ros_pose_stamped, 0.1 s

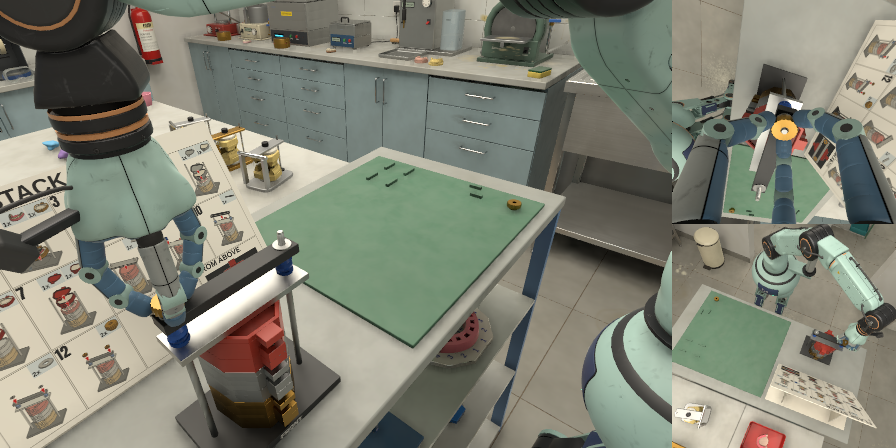R 361 491 226, 1 0 -100, 98 -22 1, 22, tips 0 -19 146, 18 9 146, -17 9 146. Base. Camera 49 588 476, 59 -61 -53, -74 -67 -5
pose: {position: {x: 0.3612, y: 0.4912, z: 0.2256}, orientation: {x: 0.781, y: 0.624, z: 0.002, w: 0.002}}
gripper: {position: 0.0223}
thumb: {thumb_x: 0.0000, thumb_y: -0.0187, thumb_z: 0.1462}
index: {index_x: 0.0175, index_y: 0.0091, index_z: 0.1460}
middle: {middle_x: -0.0166, middle_y: 0.0093, middle_z: 0.1460}
base: {forward: 0.0000, left: 0.0000, turn_left: 0.000}

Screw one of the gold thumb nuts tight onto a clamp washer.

pose: {position: {x: 0.3627, y: 0.4913, z: 0.2265}, orientation: {x: 0.833, y: 0.554, z: 0.002, w: 0.002}}
gripper: {position: 0.0077}
thumb: {thumb_x: 0.0000, thumb_y: -0.0004, thumb_z: 0.1364}
index: {index_x: -0.0062, index_y: -0.0028, index_z: 0.1318}
middle: {middle_x: 0.0052, middle_y: -0.0036, middle_z: 0.1317}
base: {forward: -0.0002, left: 0.0000, turn_left: 0.000}
